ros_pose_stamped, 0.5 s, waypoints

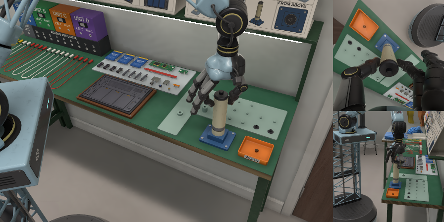R 703 117 173, -4 0 -100, -100 3 4, 38, tips 0 -32 175, 30 94 176, 0 29 177, -30 95 176. Base. Camera 435 -570 773, 10 74 -66, 98 -18 -6
pose: {position: {x: 0.7027, y: 0.1171, z: 0.1727}, orientation: {x: 0.696, y: -0.718, z: -0.014, w: 0.013}}
gripper: {position: 0.0380}
thumb: {thumb_x: 0.0000, thumb_y: -0.0321, thumb_z: 0.1750}
index: {index_x: 0.0303, index_y: 0.0942, index_z: 0.1764}
middle: {middle_x: 0.0000, middle_y: 0.0292, middle_z: 0.1775}
ring: {ring_x: -0.0303, ring_y: 0.0950, ring_z: 0.1760}
base: {forward: 0.0000, left: 0.0000, turn_left: 0.000}

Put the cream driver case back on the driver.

pose: {position: {x: 0.7016, y: 0.1170, z: 0.1721}, orientation: {x: 0.695, y: -0.719, z: -0.014, w: 0.013}}
gripper: {position: 0.0428}
thumb: {thumb_x: 0.0000, thumb_y: -0.0349, thumb_z: 0.1748}
index: {index_x: 0.0303, index_y: 0.0951, index_z: 0.1763}
middle: {middle_x: 0.0000, middle_y: 0.0310, middle_z: 0.1777}
ring: {ring_x: -0.0303, ring_y: 0.0954, ring_z: 0.1759}
base: {forward: 0.0003, left: 0.0000, turn_left: 0.000}
